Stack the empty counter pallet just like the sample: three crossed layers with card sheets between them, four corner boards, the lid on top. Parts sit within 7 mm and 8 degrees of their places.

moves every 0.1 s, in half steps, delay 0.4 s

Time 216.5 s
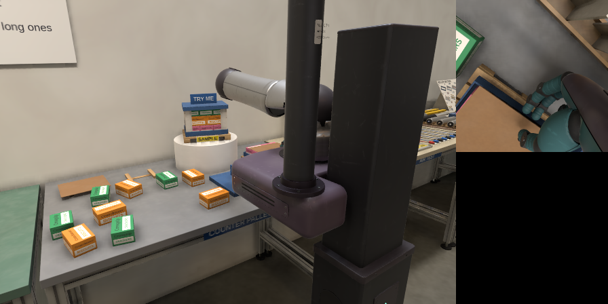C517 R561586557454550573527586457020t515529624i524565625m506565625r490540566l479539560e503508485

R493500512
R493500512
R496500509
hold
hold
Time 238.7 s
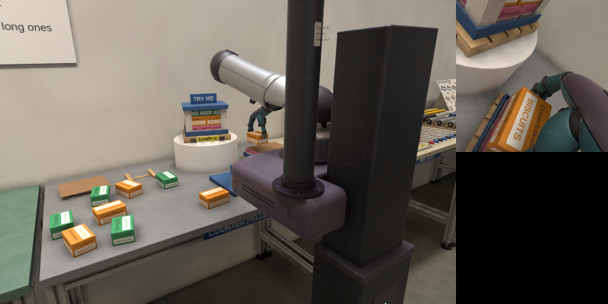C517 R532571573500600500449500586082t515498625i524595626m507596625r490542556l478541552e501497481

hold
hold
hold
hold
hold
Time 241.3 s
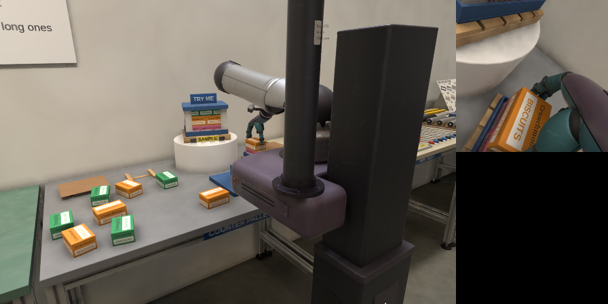C517 R531580577500600501450499586082t515498625i523595626m506595625r490543555l478542551e502503484

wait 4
Rt500505501i500497500m500497500
Rt499500500i500499500m500499500
Rt500498500i500502500m500502500
Rt500497500i500505500m500505500
Rt500492499i500506500m500511500r500499502l500499501
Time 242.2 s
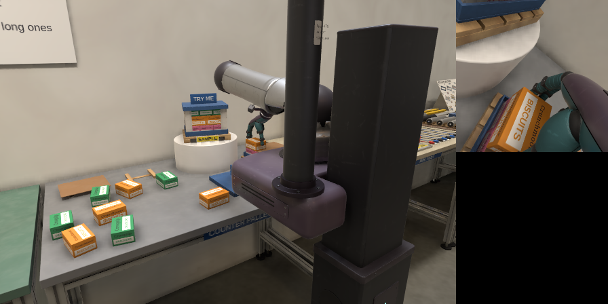C517 R531580576500600501450499586083t515498625i523595626m506595625r490543555l478542551e502503484

Ri500505500r500498506l501497503
Ri500505499r500499504l501498506
Rm500501500r500497504l501498505
Rr500499505l500500502
Rl500500502
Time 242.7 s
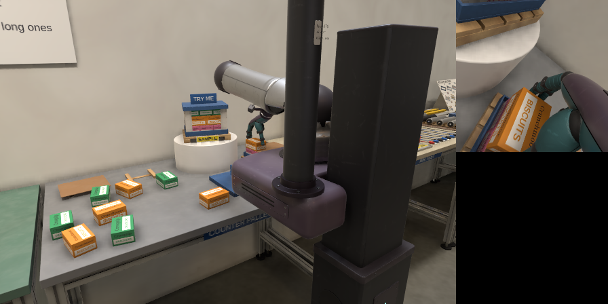C517 R531580576500600501450499586096t515490624i523602626m506604626r490542556l478541551e502503484

Rr500501503
Rr500500502
Rl500500502
Rr500500501
hold
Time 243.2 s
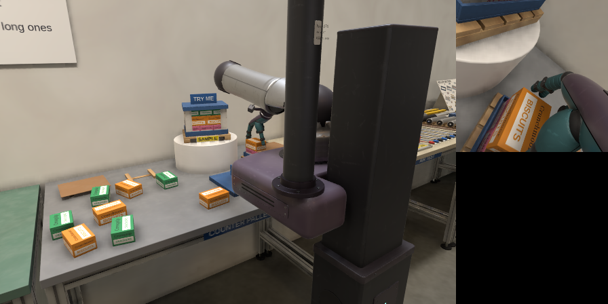C517 R531580576500600501450499586096t515488623i524606624m506606626r490540565l478539558e502503484

hold
R501492498
R501486498
R501476498
R501466498
R501452496
R503442488
R506438459500498500500
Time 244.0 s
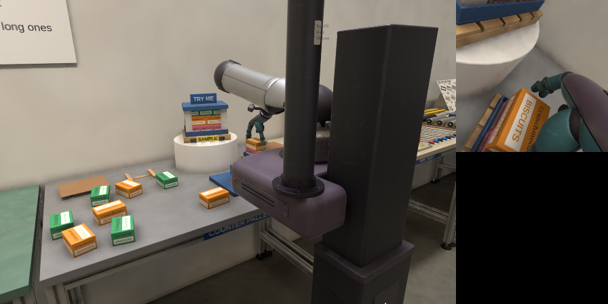C517 R531579576500600501450499586096t515488623i524606624m506606626r490540566l478539559e502502483

R507444429
R507458402500496500500e458450449
R507472384
R509486374498494499500
R507494369498494499500
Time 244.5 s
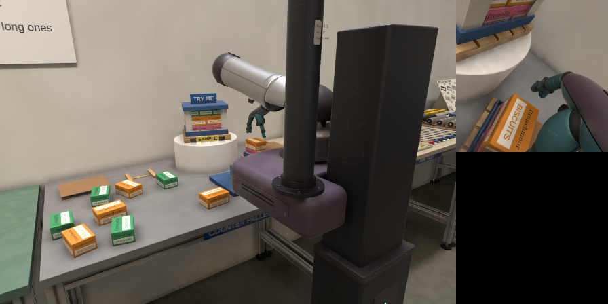C517 R532568572500600501449499586096t515488623i524606624m506606626r490540566l478539559e499495480

R498500370498492499500e458464438
R482504372498492499500
R457506382498490499500
R435508392498490499500e448476415
R418510405497490501500
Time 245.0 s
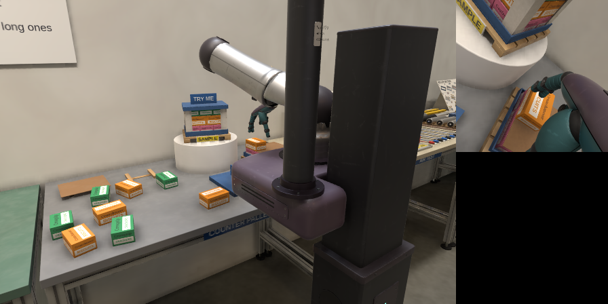C517 R532565545500600501446499584096t515488623i524606624m506606626r490540566l478539560e491485468

R407512415497490501500e447488406
R399512425499490502500
R395510430500490500500
R394510432500490500500e460492396
R392510431500490500500
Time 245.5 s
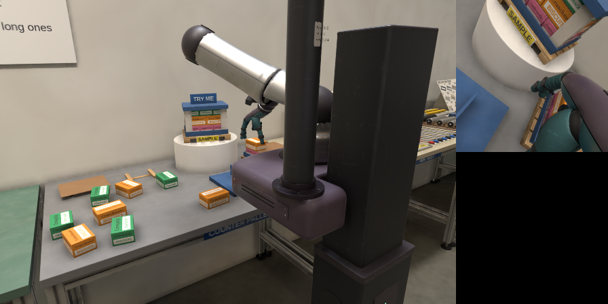C517 R519567527500600501441500581096t515488623i524606624m506606626r490540566l478539560e480480451

R391510433500490500500e471498396
R390510435498490499500
R389508443500488500500e484502405
R386506452500488500500
R384508462499490502500e491510425
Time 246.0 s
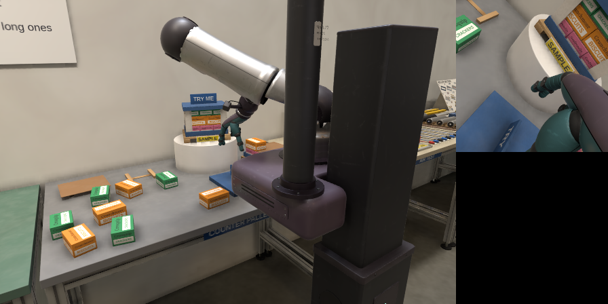C517 R497569513500600501436500577096t515488623i524606624m506606626r490540566l478539559e472479430

R382508468499490502500
R381510474499490502500
R379508480500490500500e491518458
R377508485500490500500
R376508487500490500500
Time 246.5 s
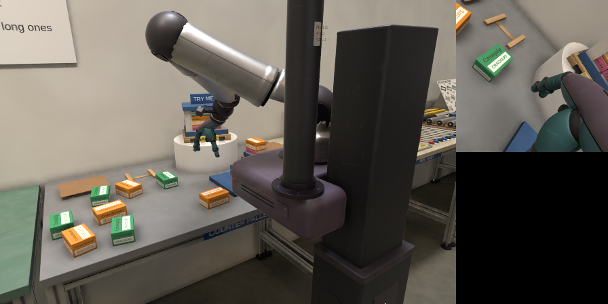C517 R473571504500600500430500572096t515488623i524606624m506606626r490540566l478539559e469479413

R375510489500490500500e488528480
R376512487500490500500
R376512487502492501500
R375510484501492503500e484536491
R375510484501494503500
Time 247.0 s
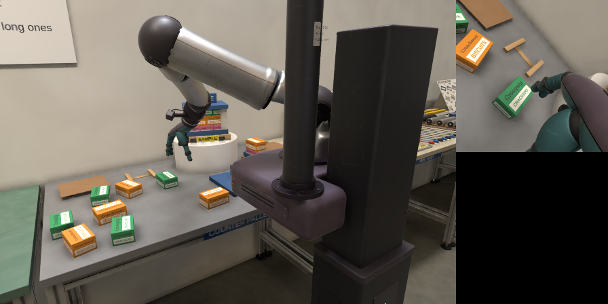C517 R448573501501600500425501566096t515488623i524606624m506606626r490540566l478539560e467483407

R377510483499494502500
R381512485499494502500
R390518488
R411532490502496501500
R436546494e485558511
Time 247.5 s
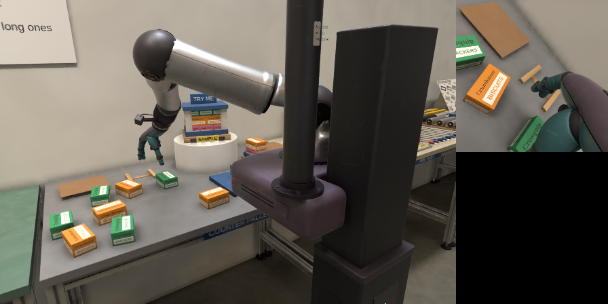C517 R422575499501600500422501562096t515488623i524606624m506606626r490540566l478539560e464490405

R463552496
R484550498
R496538499499500502500
R503528499
hold
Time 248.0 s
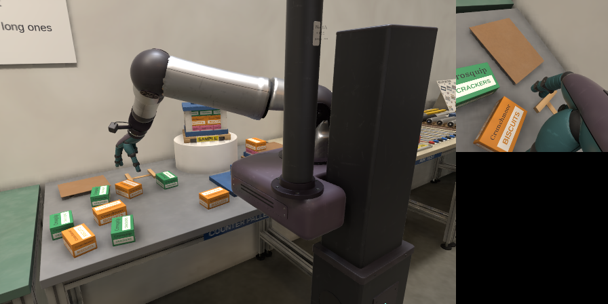C517 R405583498501600500420501560096t515488623i524606624m506606626r490540566l478539560e462500408

hold
hold
hold
hold
hold
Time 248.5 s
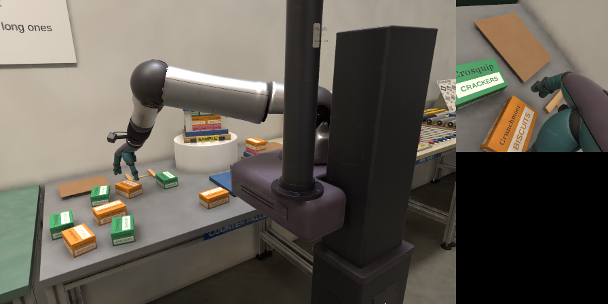C517 R404588498500600500420501560096t515488623i524606624m506606626r490540566l478539560e461503409

hold
R504498501
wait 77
R503502499
R503508499
R502516501
R504522501
R502526501
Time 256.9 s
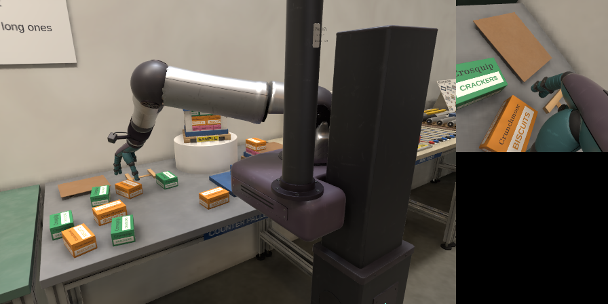C517 R404588498500600500420500560096t515488623i524606624m506606626r490540566l478539560e461503409

R503528499
R503530499
R502528501501500503500
R502524501
R502516501
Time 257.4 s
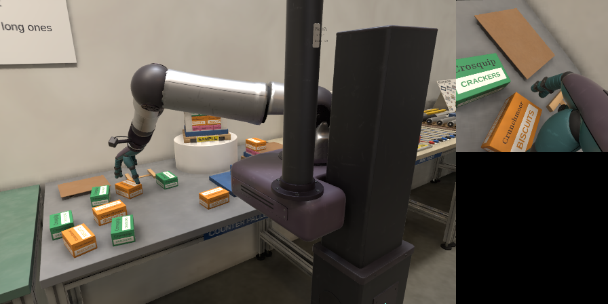C517 R404593498500600500420500560096t515488623i524606624m506606626r490540566l478539560e460505410

hold
R503504499
R503500499
hold
hold
